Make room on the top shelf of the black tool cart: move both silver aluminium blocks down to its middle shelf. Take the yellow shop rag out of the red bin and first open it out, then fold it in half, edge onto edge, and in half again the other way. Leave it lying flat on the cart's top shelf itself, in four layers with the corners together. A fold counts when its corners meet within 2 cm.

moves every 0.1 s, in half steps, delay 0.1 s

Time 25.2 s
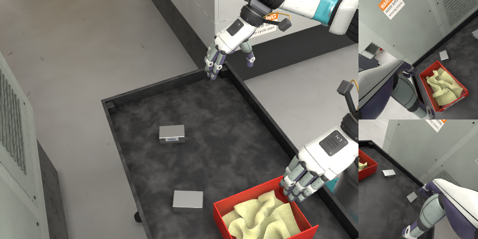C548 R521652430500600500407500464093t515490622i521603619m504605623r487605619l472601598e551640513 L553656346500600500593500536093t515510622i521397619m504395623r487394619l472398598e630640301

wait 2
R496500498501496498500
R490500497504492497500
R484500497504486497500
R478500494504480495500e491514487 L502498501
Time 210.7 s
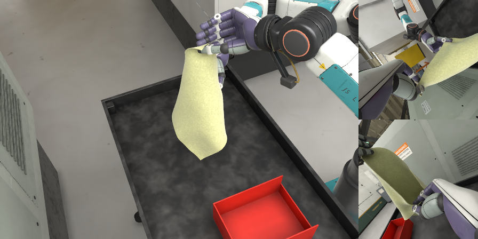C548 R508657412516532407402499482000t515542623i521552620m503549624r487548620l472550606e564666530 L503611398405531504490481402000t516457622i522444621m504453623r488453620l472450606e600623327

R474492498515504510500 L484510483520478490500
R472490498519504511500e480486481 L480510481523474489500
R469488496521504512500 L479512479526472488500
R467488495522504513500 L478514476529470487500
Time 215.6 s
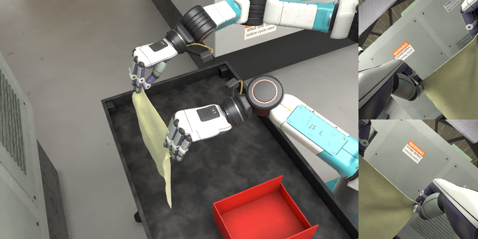C548 R462650412454584473427446458000t515543622i521552620m503549624r487548620l472550606e545650500 L484649364445582485579557522000t516457622i522443622m504453623r488453620l472450606e594644327

R518540509502500496500 L517540506502500496500
R522546511502500496500 L522546509500500496500e508516488
R527550513502500496500 L528550511500500496500e508516488
R531550515503500495500 L530550512503500495500e508522488
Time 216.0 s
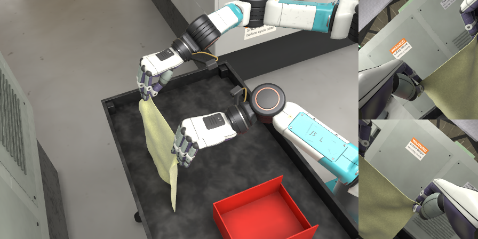C548 R466660414456586474426449457000t515543622i521552620m503549624r487548620l472550606e547655505 L488660366448584485581554523000t516457622i522443622m504453623r488453620l472450606e595648325

R535552515504498493500 L533550514504500493500e511522486
R538552518504500493500 L539550517502502492500
R541550520504500493500t503523489 L541548520502502492500
R544550519504500493500 L541548520502500492500
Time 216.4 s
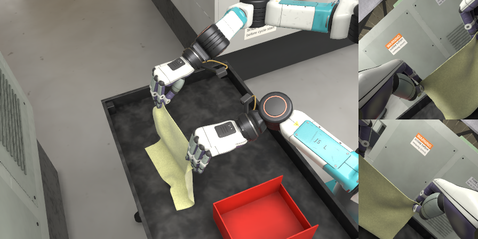C548 R475671418460588476424453455000t515543622i521552620m503549624r487548620l472550606e550659512 L496671370452587487584550523000t516457622i522443622m504453623r488453620l472450606e597653322

R544550519504500493500e518504531 L542548518503500490500
R544548519505500494500e520506532 L542548518503500490500
R544546519505500494500e518508527 L544546519502500492500
R543548521504500491500e520510528 L543546521502500492500
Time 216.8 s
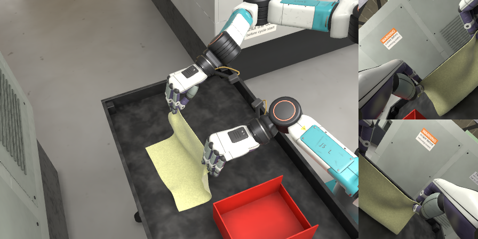C548 R484682422464591479422458454000t515543622i521552620m503549624r487548620l472550606e554661518 L506682374458590488587544524000t516457622i522443622m504453623r488453620l472450606e599658321

R543546521504500491500 L543548521503500490500
R546544520504500491500 L544544519503500490500
R546542520504500491500 L546542520503500490500e507516495
R546538520506498492500 L546538520503500488500e504510497
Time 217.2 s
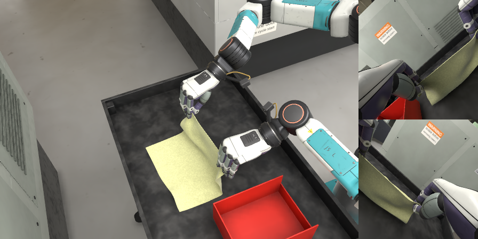C548 R494692427470594482419465453000t515543622i521552620m503549624r487548620l472550606e559663524 L516692379464593490589537525000t516457622i522443622m504453623r488453620l472450606e601662320

R546536520506498492500 L546534520503500488500e504512497
R544532519504500491500 L544532519503500488500e503514499
R544530519505500489500 L544528519503500488500e502512501
R545528522505500489500 L546528520503500488500e502512501
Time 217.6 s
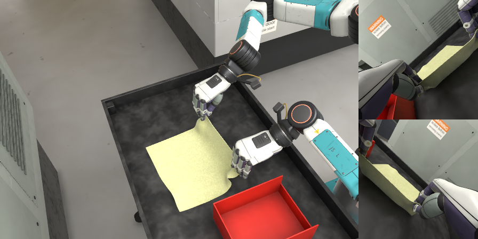C548 R504700431476596486417472451000t515543622i521552620m503549624r487548620l472550606e563663529 L526700383472596493592529526000t516457622i522443622m504453623r488453620l472450606e601665320

R547526523507500490500 L547528523503500488500e501512503
R548526521507500490500 L547526523503500488500
R546526520507500490500 L546524520502500487500
R544526519505500489500 L544526519502500487500
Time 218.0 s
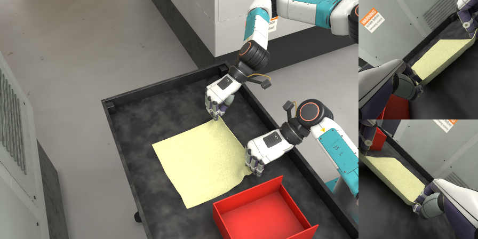C548 R515706436483598490415481450000t515543622i521552620m503549624r487548620l472550606e567663533 L536706388481598495594520527000t516457622i522443622m504453623r488453620l472450606e601668321

R538520518504500491500 L537522516503500490500
R530516512504500493500 L530514512502500492500
R515508505 L516508508
R505502503
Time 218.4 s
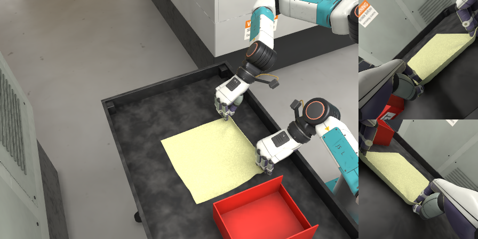C548 R521710439488599493414486450000t515544622i521552620m503549624r487548620l472550606e569662535 L543710391486599496595514527000t516457622i522443622m504453623r488453620l472450606e601671322

hold
R500498500
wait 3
R498498499
hold
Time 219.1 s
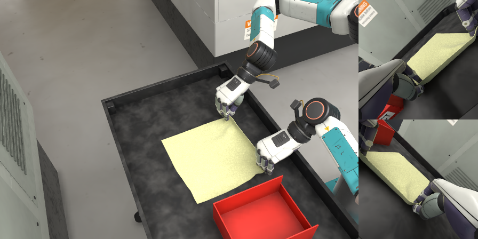C548 R521710439488599493414486450000t515544622i521552620m503549624r487548620l472550606e569662535 L543710391486599496595514527000t516457622i522443622m504453623r488453620l472450606e601671322

hold
hold
R492488498503500499500 L493488496501500498500
R483476494504498497500 L483476494502500496500
R474466490503498495500 L474466490503500495500e495472497
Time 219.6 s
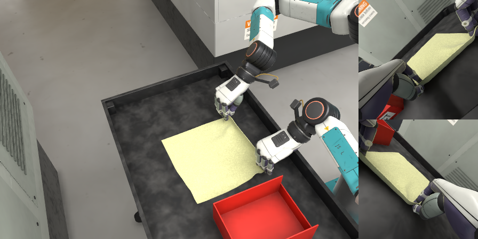C548 R520708438489599494415487450000t515544622i521552620m503549624r487548620l472550606e568662534 L541708391487599496595513527000t516457622i522443622m504453623r488453620l472450606e601669322

R465460485503500495500 L467460486503500495500
R458458482504500497500 L460456482503500495500
R452462479504498497500 L454460480
R448466479e469488467 L448466479
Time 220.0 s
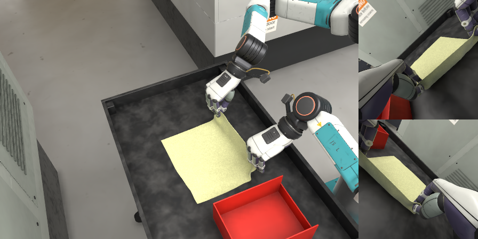C548 R512700435492600496415491449000t515544622i521552620m503549624r487548620l472550606e561661527 L533699388492600498596509527000t516457622i522443622m504453623r488453620l472450606e599663322

R444472477 L446474478
R443482476499500502500 L444482477499498502500
R443490476498500504500 L443490476
R444498477 L443498476500500504500e491492509
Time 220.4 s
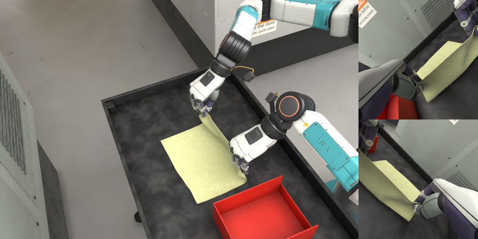C548 R499695430493600496415492448000t515544622i521552620m503549624r487548620l472550606e555660519 L521695383492600498596509528000t516457622i522443622m504453623r488453620l472450606e597661324

R446506478 L445506475
R448516479 L449514477
R452522481498502504500 L453522482499500502500
R457528483 L457528483
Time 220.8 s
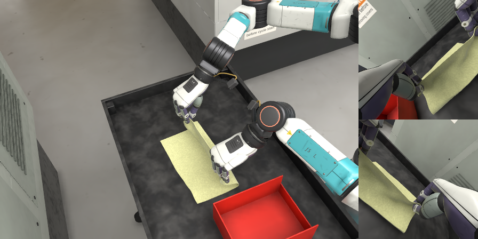C548 R487697425492600495415491448000t515544622i521552620m503549624r487548620l472550606e550662511 L509697378490600498596510528000t516457622i522443622m504453623r488453620l472450606e595661326

R465532485499500502500 L463532484
R474534490 L474534490
R483532494 L483534494
R489528495e497506492 L489530495
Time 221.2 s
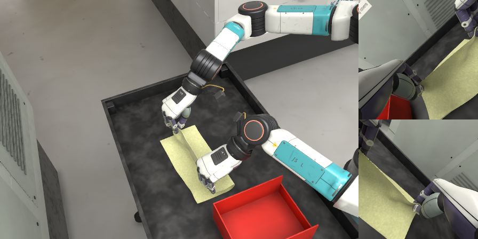C548 R480704422491599495415490449000t515544622i521552620m503549624r487548620l472550606e548666507 L501704375490599498596510528000t516457622i522443622m504453623r488453620l472450606e593665329

R495526497 L495526496
R498514499 L498514499
hold
R500498500
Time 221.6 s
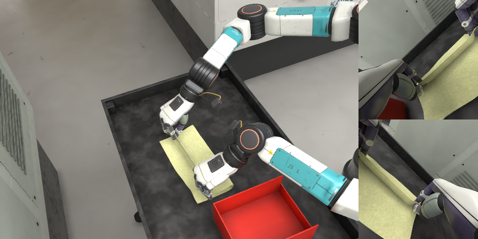C548 R478709421491599495415489449000t515544622i521552620m503549624r487548620l472550606e548666506 L500709374490599497596511528000t516457622i522443622m504453623r488453620l472450606e593667329

hold
Rt503522489 Lt502480490i498512496m501506497
Rt502512493i500496498m501500498r500506501l499505501 Lt501489494i499506498m500498499r499493501l499495501
Rt500494498i500510502m500512499r499515501l498513502 Lt500506499i499494501m499486500r499483501l498486502
Rt500481500i500516503m500520500r499520500l500519502 Lt499519500i500486501m499480500r500480500l500480502
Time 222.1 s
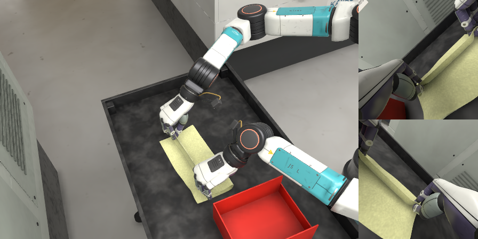C548 R478709421490599495415489449000t516543622i521553621m503550623r487551620l471553607e548666506 L500709374490599497596511528000t516456621i521442622m504451623r487449620l471447607e594667329

Rt499478501i500515502m501519500r500518499l501517500 Lt499522501i500485501m501481500r500482499l501483501
Rt500484501i500513501m501512500r501511499 Lt499516501i500490500m501488499l501489500
Rt500494500i500506500m501506500r501506499l501506499 Lt500506500i500497500m501493499r500495499l501495499
Rm500503500 Lm500497500
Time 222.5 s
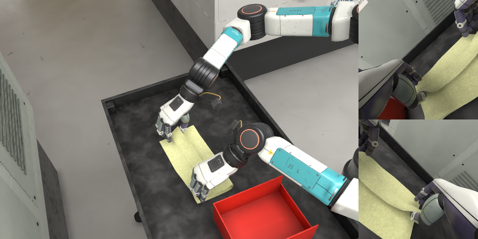C548 R478709421491599495415489449033t515523622i521571623m504570623r487571620l472572608e548666506 L500709374490599497596511528033t515477622i521428623m504430623r487428620l472427608e594667329

Rr500501500 Ll501499500
Ll501500500
hold
Ll500499500
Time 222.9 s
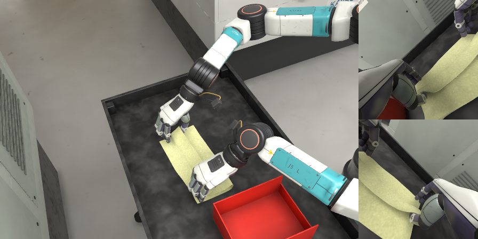C548 R478709421490599495415489449035t515523622i521572623m504573623r487573619l472574608e548666506 L500709374490599497596511528034t515477622i521428623m504428623r487427619l473426608e594667329

R498498499 L498498499l500499500
R496498498 L496498498
R496496498 L496498498
R496496498 L496498498
R497498496 L495496497e497490501
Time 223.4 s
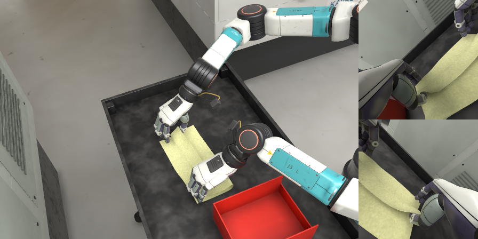C548 R477708421490599495415489449035t515523622i521572623m504573623r487573619l472574608e548666505 L499709374490599497596511528034t515477622i521428623m504428623r487427619l473425608e593667330

R497498496 L495498497
R495496497 L496496498
R492488503 L499490493
R488480505 L497478488
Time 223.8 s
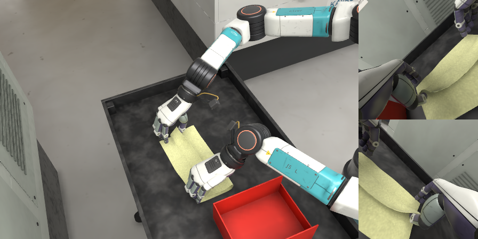C548 R476708420491599495415489449035t515523622i521572623m504573623r487573619l472574608e547666504 L498708373490599497596511527034t515477622i521428623m504428623r487427619l473425608e593665330

R487472509 L497472483
R487468509 L497468483
R488464510 L499464484
R489460508 L501460485
